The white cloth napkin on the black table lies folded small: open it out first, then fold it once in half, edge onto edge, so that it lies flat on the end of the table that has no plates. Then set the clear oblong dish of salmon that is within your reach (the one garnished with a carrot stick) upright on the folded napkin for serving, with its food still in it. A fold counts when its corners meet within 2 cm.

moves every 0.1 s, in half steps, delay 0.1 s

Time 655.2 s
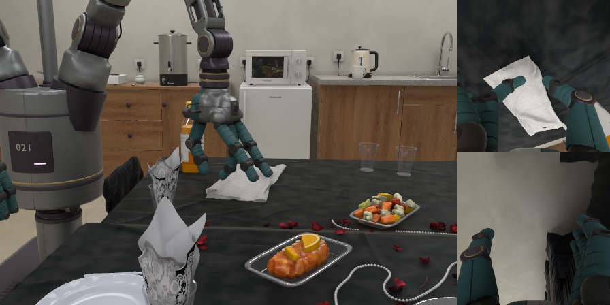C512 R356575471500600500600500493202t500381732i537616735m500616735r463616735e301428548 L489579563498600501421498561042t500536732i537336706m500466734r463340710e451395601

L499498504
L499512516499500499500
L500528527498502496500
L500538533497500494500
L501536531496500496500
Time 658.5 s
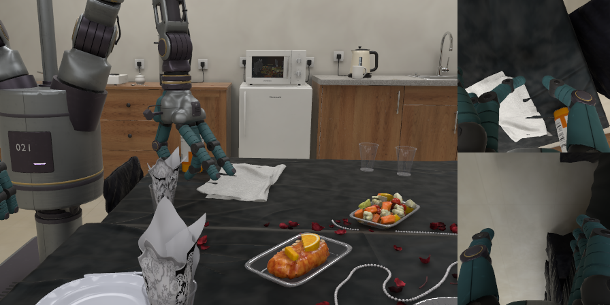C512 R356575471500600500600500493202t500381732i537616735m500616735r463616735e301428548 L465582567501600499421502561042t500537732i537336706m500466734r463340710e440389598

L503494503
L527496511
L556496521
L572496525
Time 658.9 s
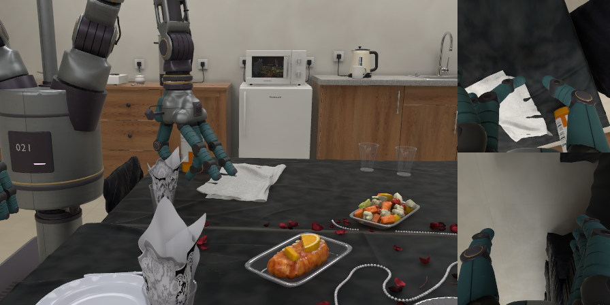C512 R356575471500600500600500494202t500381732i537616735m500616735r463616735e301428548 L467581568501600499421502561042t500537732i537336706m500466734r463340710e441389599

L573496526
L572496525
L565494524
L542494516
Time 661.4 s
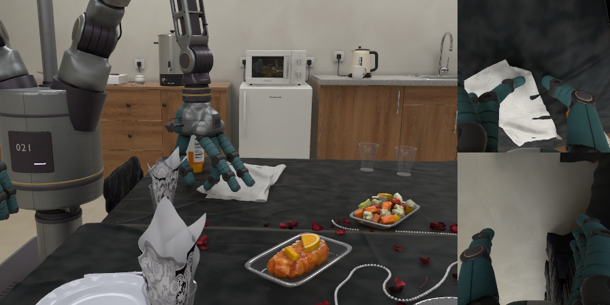C512 R356575471500600500600500493202t500381732i537616735m500616735r463616735e301428548 L477590572501600499421501561041t500536731i537336706m500466734r463340710e451397597

L481484491
L481484491
L478486488
L475490486
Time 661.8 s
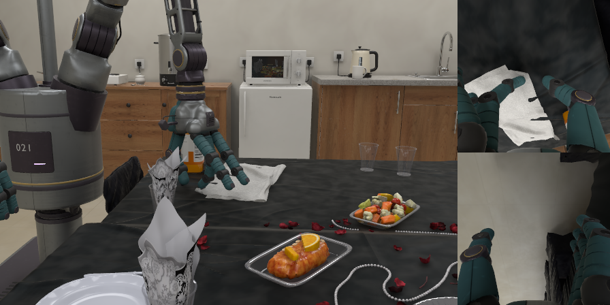C512 R356575471500600500600500493202t500381732i537616735m500616735r463616735e301428548 L473588569501600499421502561042t500537732i537336706m500466734r463340710e446394596

L472498486
L472504486
L471508484
L471508484
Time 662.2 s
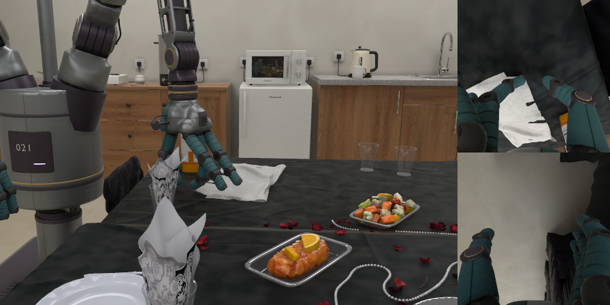C512 R356575471500600500600500493202t500381732i537616735m500616735r463616735e301428548 L468588566501600499421502561042t500537732i537336706m500466734r463340710e444394593

L474506487
L480498490
L490486496
L499478501
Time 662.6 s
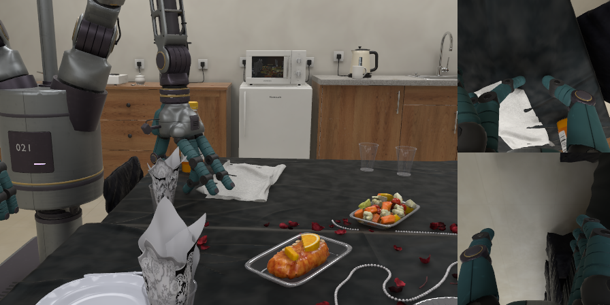C512 R356575471500600500600500493202t500381732i537616735m500616735r463616735e301428548 L463590563501600499421501561042t500537732i537336706m500466734r463340710e441395589

L503472506
L506470508
L518468513
L529468521
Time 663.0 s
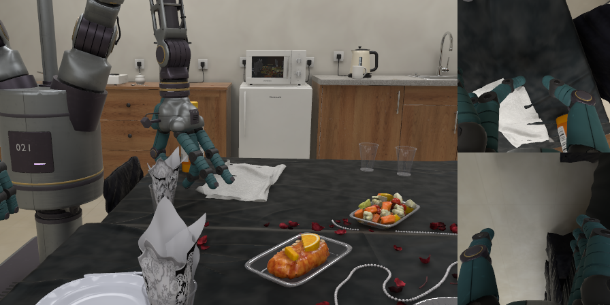C512 R356575471500600500600500493202t500381732i537616735m500616735r463616735e301428548 L464585563501600499421502561042t500537732i537336706m500466734r463340710e440392592

L538468527
L537470525
L521480516
hold
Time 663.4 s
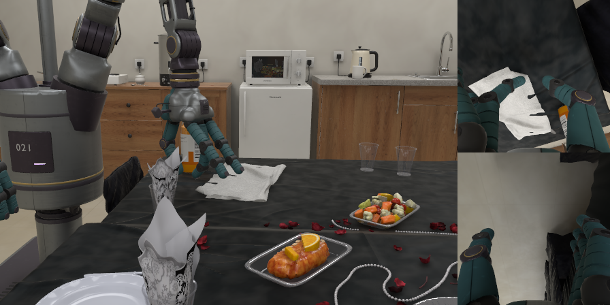C512 R356575471500600500600500493202t500381732i537616735m500616735r463616735e301428548 L471579568501600499421501561042t500537732i537336706m500466734r463340710e442388601

L499498501
hold
L502500504
L515514513
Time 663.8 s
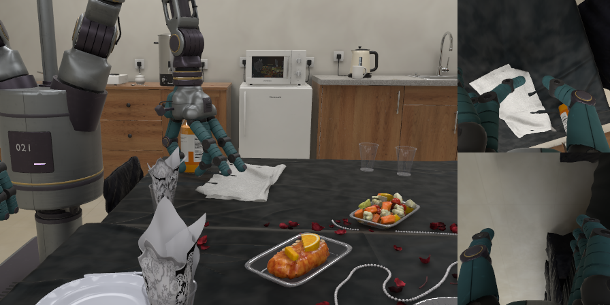C512 R356575471500600500600500493202t500381732i537616735m500616735r463616735e301428548 L472579568501600499421501561042t500537732i537336706m500466734r463340710e442388602

L531532525
L540542534
L537540531
L521530519
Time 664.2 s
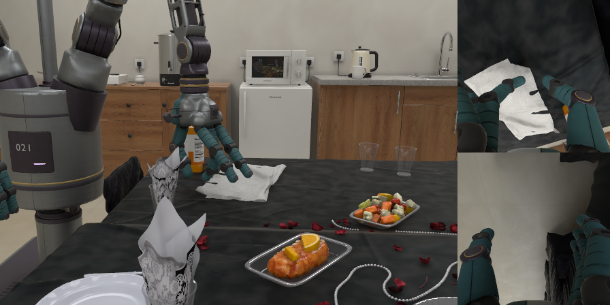C512 R356575471500600500600500493202t500381732i537616735m500616735r463616735e301428548 L477585573501600500421501561042t500537732i537336706m500466734r463340710e448393600

L503520506
L491510498
L487502494
L484502491
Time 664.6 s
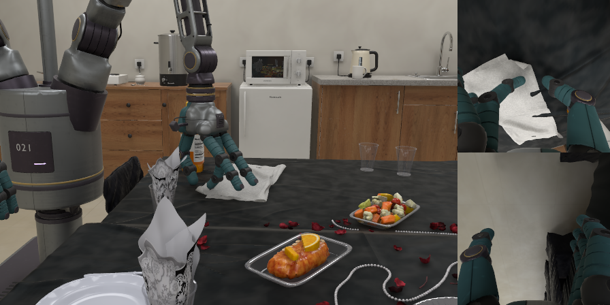C512 R356575471500600500600500493202t500381732i537616735m500616735r463616735e301428548 L480590574500600499421501561041t500536732i537336706m500466734r463340710e452397599

L481502488t500501500
L481502488
L483502489
Lt500503501
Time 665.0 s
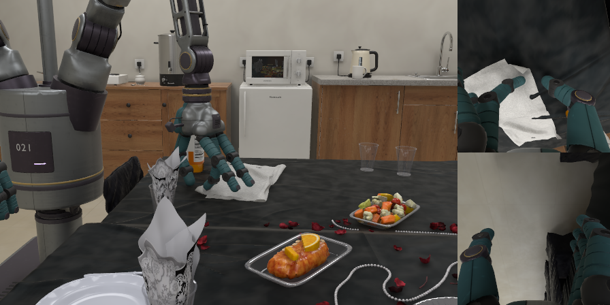C512 R356575471500600500600500493202t500381732i537616735m500616735r463616735e301428548 L477590572501600500421501561040t500535731i537336706m500466734r463340710e451397596

hold
Lt500504501
Lt500504502m500500501
Lt500505502
L497498500
L499498501
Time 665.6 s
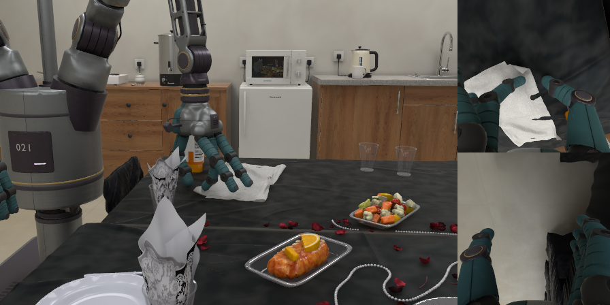C512 R356575471500600500600500493202t500381732i537616735m500616735r463616735e301428548 L477590571501600499421501561041t500536732i537336706m500466735r463340710e450397596

L496498499t500505501
L493498496
L488498495t500504501
L487500494
L488500495t500502501m500500499
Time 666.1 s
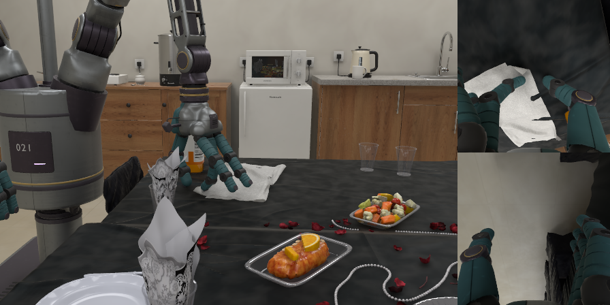C512 R356575471500600500600500493202t500381732i537616735m500616735r463616735e301428548 L476590571501600499421501561043t500538732i537336706m500466735r463340710e449397595

L490500496
Lt500501501
hold
Lt500501501
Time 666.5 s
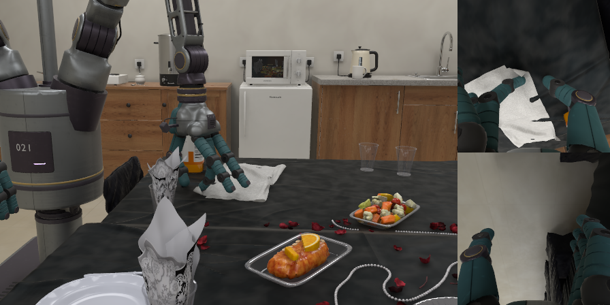C512 R356575471500600500600500493202t500381732i537616735m500616735r463616735e301428548 L474590570501600500421501561042t500537732i537336706m500466734r463340710e449397594

hold
L496498499
L493496496
L490492493t500501500
L485488492
L484486491t500499499
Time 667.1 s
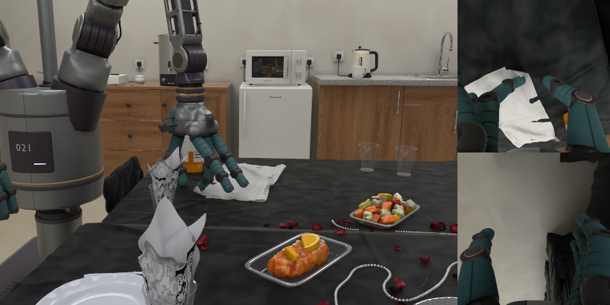C512 R356575471500600500600500493202t500381732i537616735m500616735r463616735e301428548 L473590569501600499421501561043t500538733i537336706m500466734r463340710e448396594

L481488488
L480492487
L475496486t500499500
L475500486
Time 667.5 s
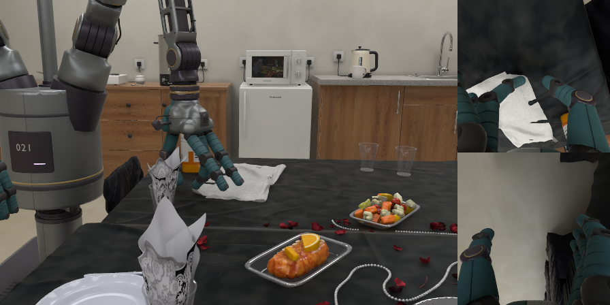C512 R356575471500600500600500493202t500381732i537616735m500616735r463616735e301428548 L469588566501600499421502561042t500537732i537336706m500466734r463340710e444395592

L475502483
L477504484
L477502484
L477502487
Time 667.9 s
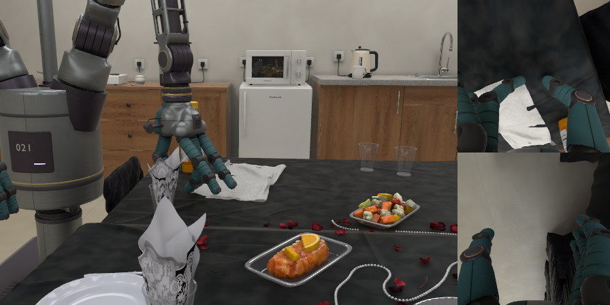C512 R356575471500600500600500493202t500381732i537616735m500616735r463616735e301428548 L464589562501600499421502561042t500536732i537336706m500466734r463340710e441395588

L481500488
L484496491
L488486492
L494476497
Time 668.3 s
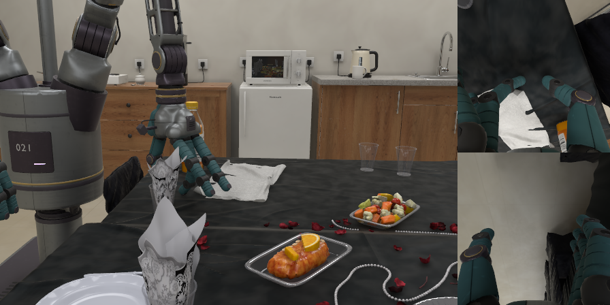C512 R356575471500600500600500493202t500381732i537616735m500616735r463616735e301428548 L461590560501600499421501561041t500536732i537336706m500466734r463340710e439396586

L505464507
L522458517
L571458529
L615464540
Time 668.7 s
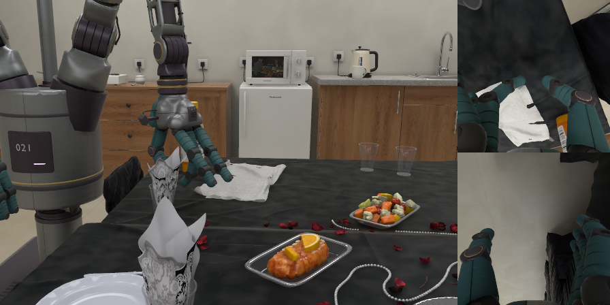C512 R356575471500600500600500493202t500381732i537616735m500616735r463616735e301428548 L464583561501600499421502561041t500536732i537336706m500466734r463340710e437391591

L622472541
L598478535
L551486522
hold
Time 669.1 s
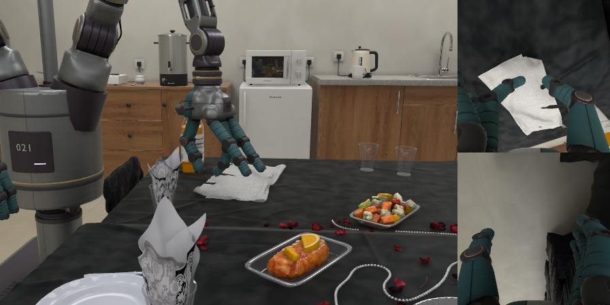C512 R356575471500600500600500493202t500381732i537616735m500616735r463616735e301428548 L487578568500600499421501561042t500536732i537336706m500466734r463340710e447391602

L499496501
hold
R499496501
L499498501
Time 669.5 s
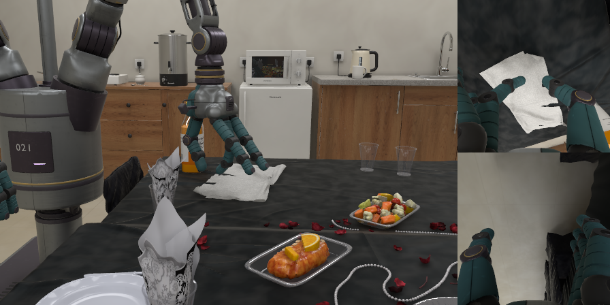C512 R356575471500600500600500494202t500381732i537616735m500616735r463616735e301428548 L487578569501600499421501561042t500536732i537336706m500466734r463340710e447391603

hold
hold
L499496501
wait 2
L478516507
L457536509
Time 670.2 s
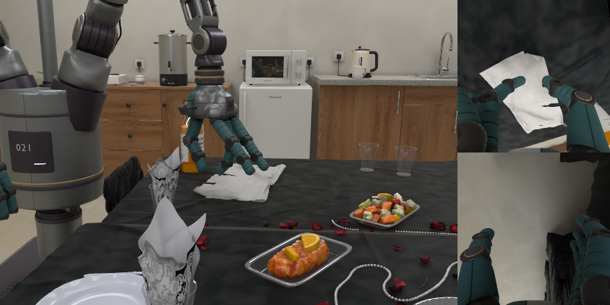C512 R356575471500600500600500493202t500381732i537616735m500616735r463616735e301428548 L487578569501600499421502561042t500536732i537336706m500466734r463340710e447391602

L445548512
L450544511500500500500
L465532506
L480518498
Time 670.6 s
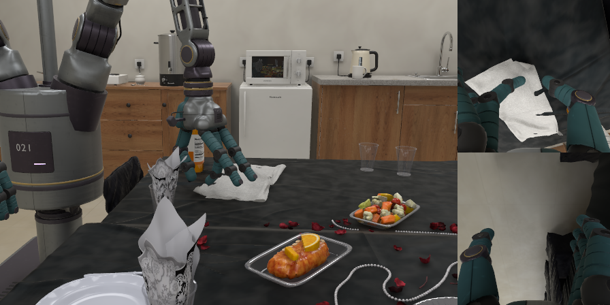C512 R356575471500600500600500493202t500381732i537616735m500616735r463616735e301428548 L477588571501600499421501561042t500536732i537336706m500466734r463340710e448396595

L485506492
L484500488
L481498485
L481498485500500500500
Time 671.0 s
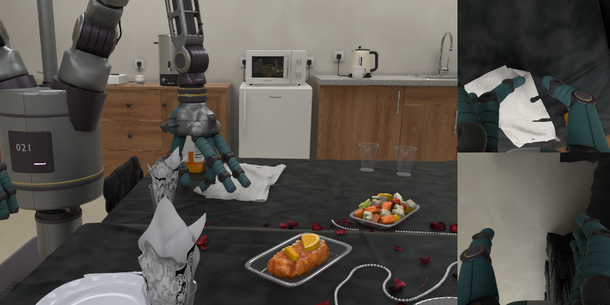C512 R356575471500600500600500493202t500381732i537616735m500616735r463616735e301428548 L474590569501600499421501561041t500536732i537336706m500466734r463340710e447397593

L481498485t500501500
L482498487
L482502487
L484504488
